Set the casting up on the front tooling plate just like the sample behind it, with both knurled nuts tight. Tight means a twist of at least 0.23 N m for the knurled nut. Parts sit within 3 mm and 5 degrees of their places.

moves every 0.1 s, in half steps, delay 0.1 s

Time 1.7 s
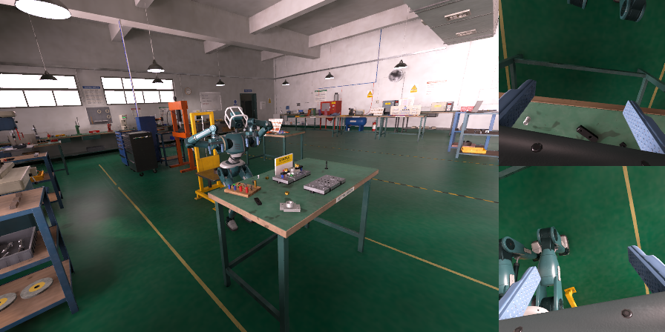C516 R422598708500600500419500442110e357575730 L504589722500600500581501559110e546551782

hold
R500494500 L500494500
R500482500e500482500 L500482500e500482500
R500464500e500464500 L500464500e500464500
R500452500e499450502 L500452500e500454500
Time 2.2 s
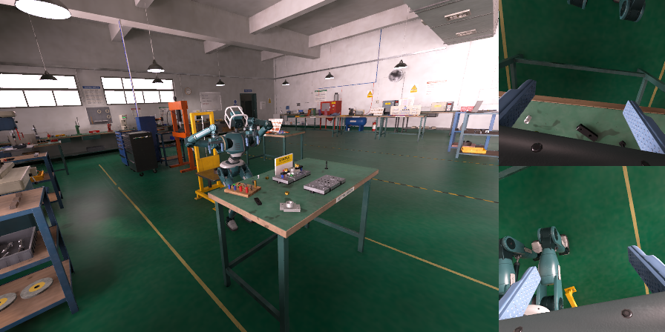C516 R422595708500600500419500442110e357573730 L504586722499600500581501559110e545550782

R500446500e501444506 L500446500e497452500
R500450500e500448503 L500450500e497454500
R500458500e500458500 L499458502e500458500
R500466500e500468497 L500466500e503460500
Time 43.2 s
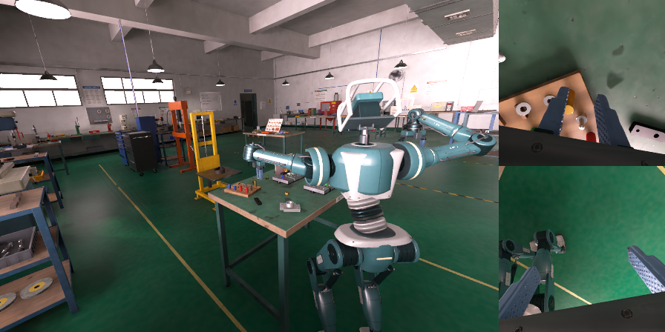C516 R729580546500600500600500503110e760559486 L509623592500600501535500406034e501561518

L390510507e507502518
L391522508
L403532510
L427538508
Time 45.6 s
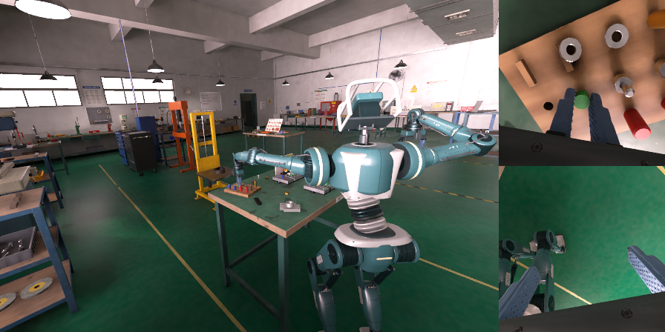C516 R729580546500600500600500503110e760559486 L476636596500600501535501406019e505569528

L569436504
L591442506
L601454506
L610468507e504470498
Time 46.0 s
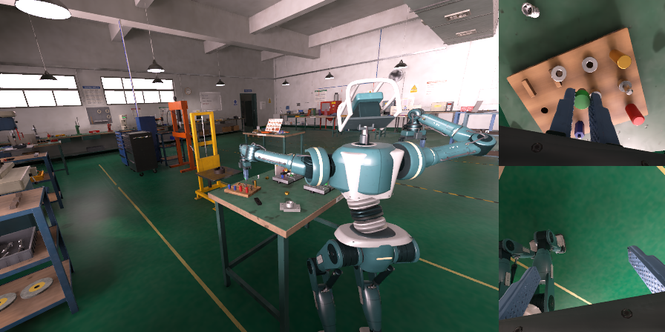C516 R729580546500600500600500503110e760559486 L491623597499600501534501406019e503562523

L614476508e508476506
L614486505498498499500e512480511
L612494504
L611500506
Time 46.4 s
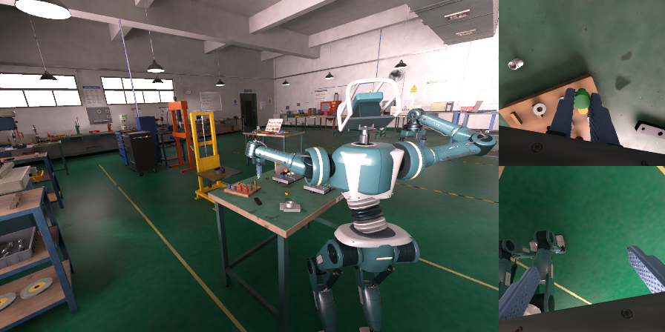C516 R729580546500600500600500503110e760559486 L515619598499600500535500406019e505557524

L614502508
L614504508
L612502507
L615500506e538482539
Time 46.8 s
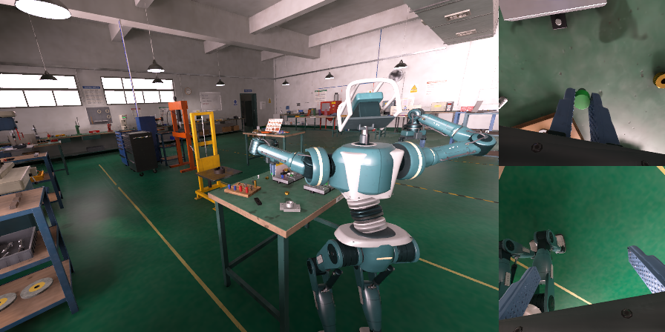C516 R729580546500600500600500503110e760559486 L539619599499600500535500406019e509555530

L612498507e546478542
L612500507500498500500
L614502508
L614502511
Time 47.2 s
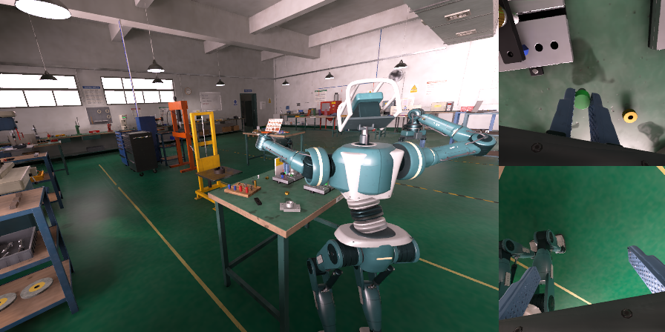C516 R729580546500600500600500503110e760559486 L563619601499600500536500407019e519551539

L614500511501500498500
L613500510
L612502507e576496542
L612504507e582492537
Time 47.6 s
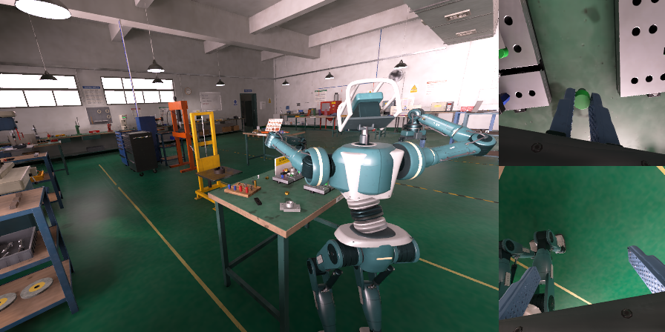C516 R729580546500600500600500503110e760559486 L587620603500600500536500407019e533551549

L614508505
L612516504500498500500
L611522506
L607528508
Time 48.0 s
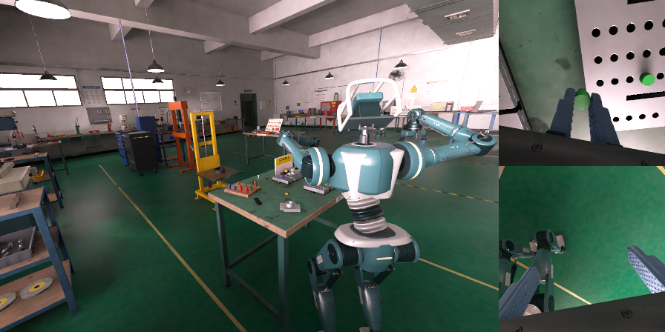C516 R729580546500600500600500503110e760559486 L611622604499600500537500407019e551551557

L597534508
L572538504
L543538502
L516524502
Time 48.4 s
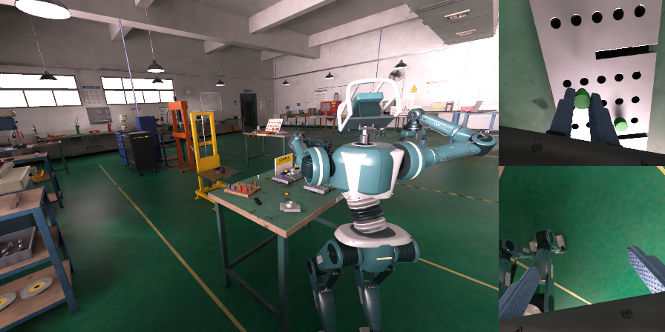C516 R730580546500600500600500503110e760559486 L629629605499600500537500407019e569557561

L504510501
hold
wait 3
L499498502
L499500502
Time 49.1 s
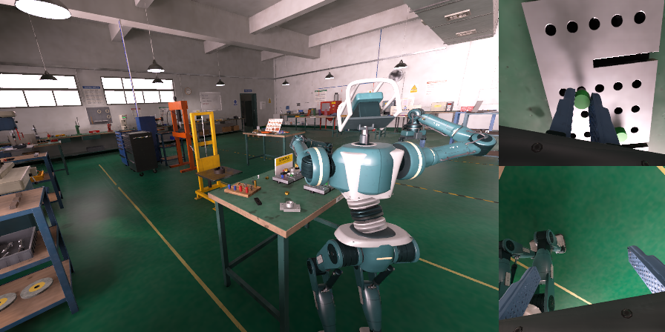C516 R729580546500600500600500503110e760559486 L630632605500600500537500407019e571559561

L499506502
L500508500
L500508500
L500508500
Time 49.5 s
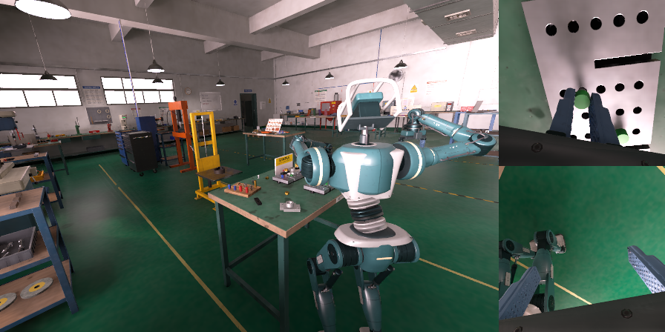C516 R729580546500600500600500503110e760559486 L630633605500600500537500407019e571560561

L500510500
L500510500
L500510500
L500510500
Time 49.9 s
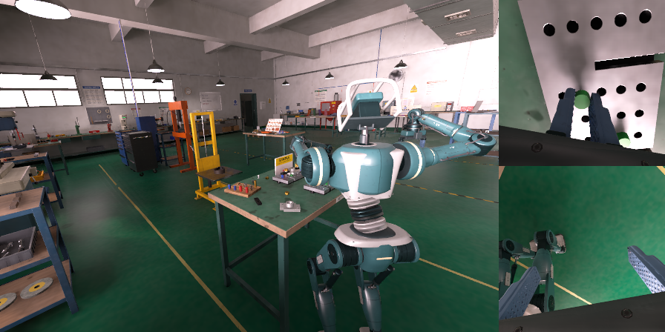C516 R729580546500600500600500503110e760559486 L630635605500600500537500407019e572561562

L500508500
L500504500
hold
hold
L500500500500500500514
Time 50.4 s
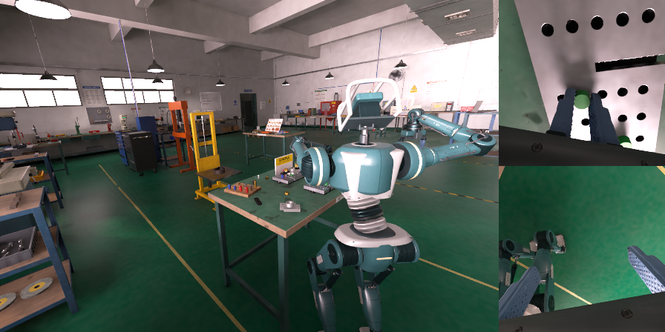C516 R729580546500600500600500503110e760559486 L630636605500600500537500407019e572562562

L500500500500500500511
hold
hold
L497490500
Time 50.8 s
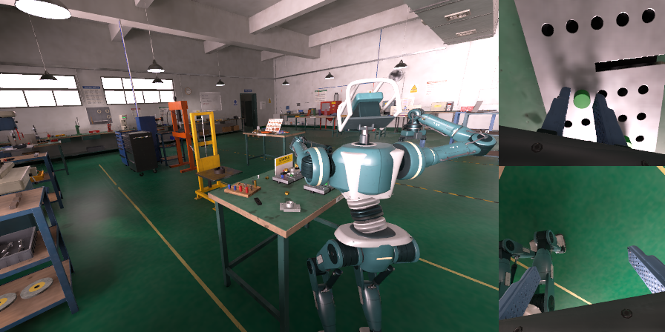C516 R729580546500600500600500503110e760559486 L630636605500600500537500407030e572562562

L492470501
L467460498
L430466490
L401476486500500500504e408466483
